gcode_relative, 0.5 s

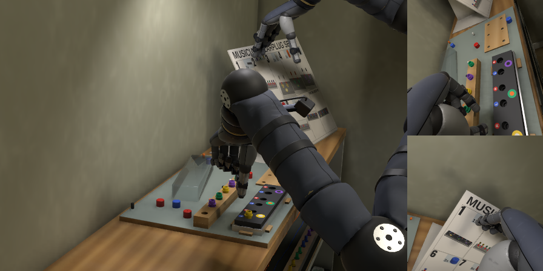R 550 46 259, 0 0 -100, 100 0 0, 96, tips 15 -12 123, 21 106 124, 4 106 125, -13 107 122, -28 104 102. L 360 397 72, 0 0 -100, -72 69 0, 9, tips 15 -30 125, 15 -63 125, 6 -44 74, -10 -40 66, -21 -39 60. Camera -274 1198 446, 65 -71 -27, -74 -68 3

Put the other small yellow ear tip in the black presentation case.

T2 G91 G1 X49.7 Y-28.2 Z2.9 A0.0 B0.0 C0.0 S10.0
